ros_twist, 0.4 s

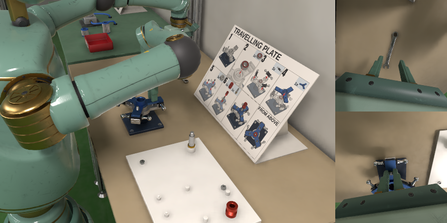R 430 68 84, 1 0 -100, 11 -99 0, 12. L 646 329 94, 0 -1 -100, -99 -13 0, 44. Base. Camera 107 -796 640, 33 76 -56, 92 -40 0

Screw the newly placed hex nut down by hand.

right_twist: {linear: {x: 0.001, y: -0.003, z: 0.000}, angular: {x: 0.02, y: -0.01, z: -0.58}}
right_gripper: {position: 0.009}
left_twist: {linear: {x: 0.000, y: 0.000, z: 0.000}, angular: {x: 0.00, y: 0.00, z: 0.00}}
left_gripper: {position: 0.044}
cmd_vel: {linear: {x: 0.000, y: 0.000}, angular: {z: 0.000}}
